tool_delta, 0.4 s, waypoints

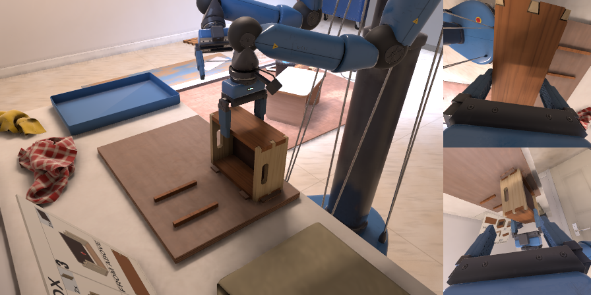R -4 370 909, 15 66 -73, 98 0 20, 94. L 49 448 758, 0 100 0, -82 0 -57, 94. Base. Camera 617, 0 56 83, 100 1 0

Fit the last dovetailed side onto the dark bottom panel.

L500499464 B500500500
